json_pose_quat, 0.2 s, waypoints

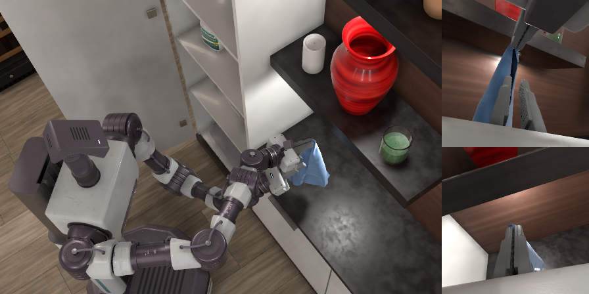R 654 303 451, 75 60 -26, 63 -78 0, 2. L 632 275 377, 77 46 44, 51 -86 0, 16. Camera 685 -598 2037, -17 46 -87, 98 19 -9
{"right": {"position": [0.654, 0.303, 0.451], "rotation": [0.202, -0.750, -0.264, -0.572], "gripper": 0.002}, "left": {"position": [0.632, 0.275, 0.377], "rotation": [0.225, -0.510, -0.138, -0.819], "gripper": 0.016}}

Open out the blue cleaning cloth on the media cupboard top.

{"right": {"position": [0.655, 0.303, 0.450], "gripper": 0.000}, "left": {"position": [0.650, 0.280, 0.385], "rotation": [0.224, -0.510, -0.138, -0.818]}}
